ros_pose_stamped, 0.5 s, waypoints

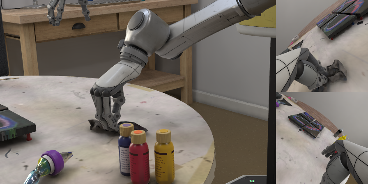R 548 -439 213, 0 0 -100, 100 0 0, 104, tips 9 -10 133, 25 112 135, 7 113 135, -11 113 131. L 744 33 22, 0 0 -100, -100 -4 0, 0, tips 17 -43 134, 26 -56 136, 5 -53 136, -11 -52 131. Camera 1280 832 357, -59 -76 -26, -78 62 -5
right_pose: {position: {x: 0.5480, y: -0.4390, z: 0.2128}, orientation: {x: -0.707, y: -0.707, z: 0.000, w: 0.001}}
right_gripper: {position: 0.1037}
right_thumb: {thumb_x: 0.0088, thumb_y: -0.0099, thumb_z: 0.1331}
right_index: {index_x: 0.0249, index_y: 0.1122, index_z: 0.1349}
right_middle: {middle_x: 0.0065, middle_y: 0.1127, middle_z: 0.1353}
right_ring: {ring_x: -0.0114, ring_y: 0.1131, ring_z: 0.1314}
left_pose: {position: {x: 0.7443, y: 0.0330, z: 0.0215}, orientation: {x: -0.721, y: 0.693, z: 0.000, w: 0.001}}
left_gripper: {position: 0.0000}
left_thumb: {thumb_x: 0.0173, thumb_y: -0.0429, thumb_z: 0.1343}
left_index: {index_x: 0.0263, index_y: -0.0555, index_z: 0.1362}
left_middle: {middle_x: 0.0052, middle_y: -0.0530, middle_z: 0.1358}
left_ring: {ring_x: -0.0109, ring_y: -0.0518, ring_z: 0.1314}

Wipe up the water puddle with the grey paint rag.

right_pose: {position: {x: 0.5479, y: -0.4389, z: 0.2128}, orientation: {x: -0.707, y: -0.707, z: 0.000, w: 0.001}}
left_gripper: {position: 0.0002}
left_thumb: {thumb_x: 0.0201, thumb_y: -0.0692, thumb_z: 0.1226}
left_index: {index_x: 0.0208, index_y: -0.0385, index_z: 0.1289}
left_middle: {middle_x: 0.0054, middle_y: -0.0436, middle_z: 0.1308}
left_ring: {ring_x: -0.0109, ring_y: -0.0517, ring_z: 0.1314}
